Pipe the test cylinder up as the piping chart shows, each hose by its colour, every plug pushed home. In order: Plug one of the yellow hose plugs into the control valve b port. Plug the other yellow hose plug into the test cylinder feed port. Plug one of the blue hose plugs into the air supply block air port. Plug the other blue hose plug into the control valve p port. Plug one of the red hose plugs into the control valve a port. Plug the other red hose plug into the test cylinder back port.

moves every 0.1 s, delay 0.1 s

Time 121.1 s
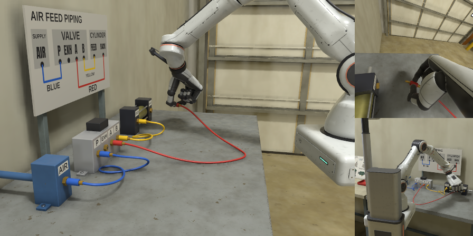C514 R498576581474596512567508573000t524550654i526580656m509563589r486560580l469559572e573460501

R492511518498471503500
R481512516499478503500
R470512513500487503500
R472509508
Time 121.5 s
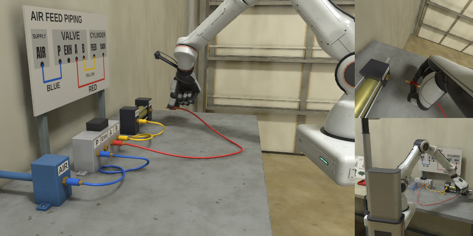C514 R493581588470595495531514594000t524550654i526580656m509563589r486560580l469559572e577460507

R481504504501499501500
R488500501
R492500500
R496500500
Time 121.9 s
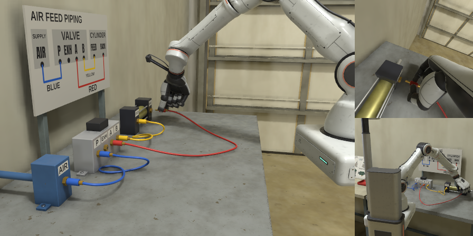C514 R483584591469595494526514595000t524550654i526580656m509563589r486560580l469559572e571466510

R498499500
R500499500
hold
hold
